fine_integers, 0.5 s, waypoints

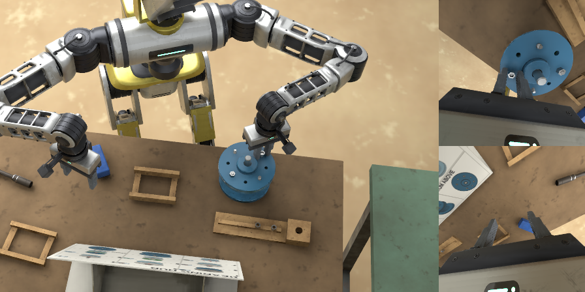R 362 -294 961, 0 0 -100, -72 -70 0, 65. L 371 181 898, -1 -1 -100, 12 -99 1, 20. Base. Camera 1249 -288 2466, -50 20 -84, 28 96 6
36189,-29362,96114,28932,-12180,-38,6479,37123,18080,89759,31292,1819,-92,2006,0,0,0

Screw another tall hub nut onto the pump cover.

36203,-29401,96115,28930,-12181,-36,6479,37129,18078,89759,29849,9705,-187,2006,-18,0,0
